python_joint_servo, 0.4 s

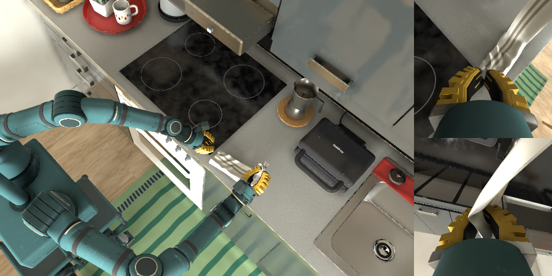R joints -101 -64 -117 88 107 43 149, 651 -555 1067, 94 -4 34, 17 92 -35, 4. L joints -48 72 -19 69 61 10 116, 635 -322 960, 49 -56 -67, -75 -66 0, 8. Torso joints 106. Camera 170 -710 2226, 34 30 -89, 71 -71 3
right.servo_j([-1.756, -1.113, -2.045, 1.528, 1.874, 0.755, 2.604])
right.gripper.move(0.004)
left.servo_j([-0.838, 1.261, -0.339, 1.203, 1.058, 0.179, 2.024])
left.gripper.move(0.008)
torso.move(0.106)

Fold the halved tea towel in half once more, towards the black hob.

right.gripper.move(0.006)
left.servo_j([-0.826, 1.360, -0.370, 1.031, 1.034, 0.271, 2.054])
